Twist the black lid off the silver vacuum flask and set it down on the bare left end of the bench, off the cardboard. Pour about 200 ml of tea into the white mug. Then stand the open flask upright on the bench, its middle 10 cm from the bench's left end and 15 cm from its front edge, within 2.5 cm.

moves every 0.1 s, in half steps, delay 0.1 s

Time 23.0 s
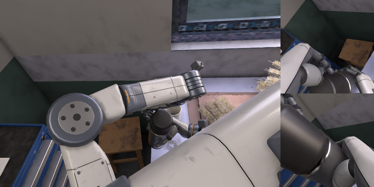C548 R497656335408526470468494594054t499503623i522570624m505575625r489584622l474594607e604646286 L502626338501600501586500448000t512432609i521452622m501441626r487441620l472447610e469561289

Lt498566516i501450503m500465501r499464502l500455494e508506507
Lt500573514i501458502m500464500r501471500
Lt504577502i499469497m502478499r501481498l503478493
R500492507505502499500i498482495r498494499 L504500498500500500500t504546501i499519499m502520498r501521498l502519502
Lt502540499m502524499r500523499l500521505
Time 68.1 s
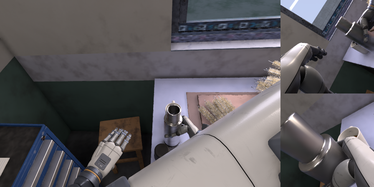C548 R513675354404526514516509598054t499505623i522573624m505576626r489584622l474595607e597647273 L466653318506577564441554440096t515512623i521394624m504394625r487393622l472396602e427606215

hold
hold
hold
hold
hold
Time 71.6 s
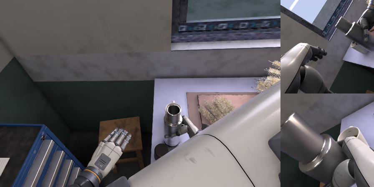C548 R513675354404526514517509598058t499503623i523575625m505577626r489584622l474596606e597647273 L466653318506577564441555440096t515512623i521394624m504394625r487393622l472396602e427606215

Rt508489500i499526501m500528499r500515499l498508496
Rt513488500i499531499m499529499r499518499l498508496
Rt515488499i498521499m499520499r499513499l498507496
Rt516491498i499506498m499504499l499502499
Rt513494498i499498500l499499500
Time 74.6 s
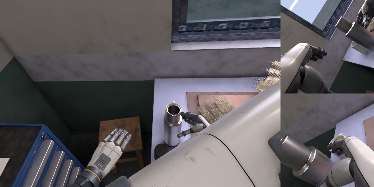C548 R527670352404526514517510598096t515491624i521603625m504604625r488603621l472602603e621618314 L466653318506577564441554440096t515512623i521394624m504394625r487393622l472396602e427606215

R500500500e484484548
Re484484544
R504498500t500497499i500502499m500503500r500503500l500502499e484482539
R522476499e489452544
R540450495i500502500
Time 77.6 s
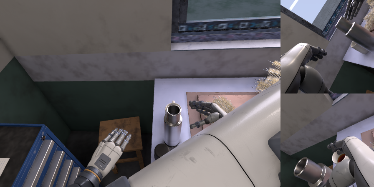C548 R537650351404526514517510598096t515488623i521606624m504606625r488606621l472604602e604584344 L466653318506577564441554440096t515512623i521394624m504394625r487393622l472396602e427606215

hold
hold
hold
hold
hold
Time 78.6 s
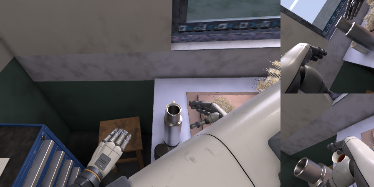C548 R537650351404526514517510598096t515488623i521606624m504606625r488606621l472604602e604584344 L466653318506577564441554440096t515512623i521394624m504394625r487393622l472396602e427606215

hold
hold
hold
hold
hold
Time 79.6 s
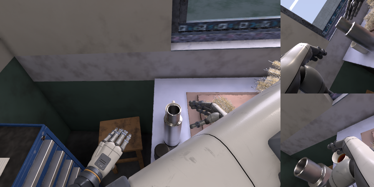C548 R537650351404526514517510598096t515488623i521606624m504606625r488606621l472604602e604584344 L466653318506577564441554440096t515512623i521394624m504394625r487393622l472396602e427606215

hold
hold
hold
hold
hold
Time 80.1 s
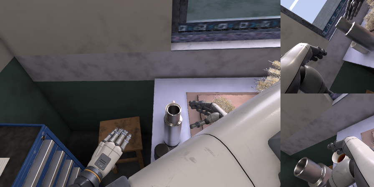C548 R537650351404526514517510598096t515488623i521606624m504606625r488606621l472604602e604584344 L466653318506577564441554440096t515512623i521394624m504394625r487393622l472396602e427606215

hold
hold
hold
hold
hold
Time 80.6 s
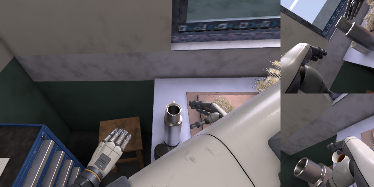C548 R537650351404526514517510598096t515488623i521606624m504606625r488606621l472604602e604584344 L466653318506577564441554440096t515512623i521394624m504394625r487393622l472396602e427606215

hold
hold
hold
hold
hold
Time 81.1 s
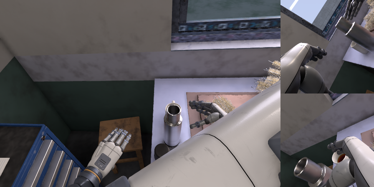C548 R537650351404526514517510598096t515488623i521606624m504606625r488606621l472604602e604584344 L466653318506577564441554440096t515512623i521394624m504394625r487393622l472396602e427606215

hold
hold
hold
hold
hold
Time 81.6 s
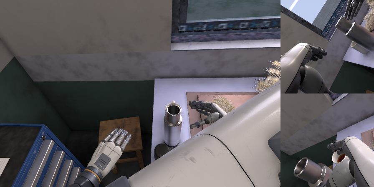C548 R537650351404526514517510598096t515488623i521606624m504606625r488606621l472604602e604584344 L466653318506577564441554440096t515512623i521394624m504394625r487393622l472396602e427606215

hold
hold
hold
hold
hold
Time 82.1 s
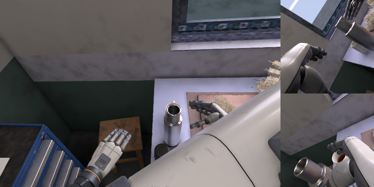C548 R537650351404526514517510598096t515488623i521606624m504606625r488606621l472604602e604584344 L466653318506577564441554440096t515512623i521394624m504394625r487393622l472396602e427606215

done
